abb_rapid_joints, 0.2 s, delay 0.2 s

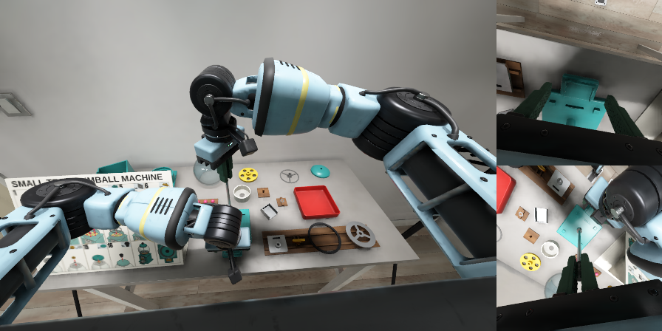R joints 109 8 -84 90 -82 97 -150, 415 26 273, 0 0 -100, -79 62 0, 7. L joints 85 19 -101 119 59 -85 102, 326 28 45, 18 -1 -98, 3 100 0, 86. Torso joints 506. Base. Camera 112 -7 577, 74 -6 -67, -8 -100 0
T_ROB_R: MoveAbsJ [109.0,8.4,-84.5,89.7,-81.5,96.9,-149.8], vmax, fine, tool0;
T_ROB_R: g_MoveTo 7.5;
T_ROB_L: MoveAbsJ [85.3,19.1,-101.3,118.8,59.1,-84.9,101.6], vmax, fine, tool0;
T_ROB_L: g_MoveTo 86.0;
Set_torso [505.7];
Set_base [0.0,0.0,0.0];

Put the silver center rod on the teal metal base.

T_ROB_R: MoveAbsJ [108.9,8.5,-84.6,89.9,-81.6,96.7,-149.7], vmax, fine, tool0;
T_ROB_R: g_MoveTo 0.0;
T_ROB_L: MoveAbsJ [82.5,18.5,-102.8,115.7,56.5,-83.2,101.3], vmax, fine, tool0;
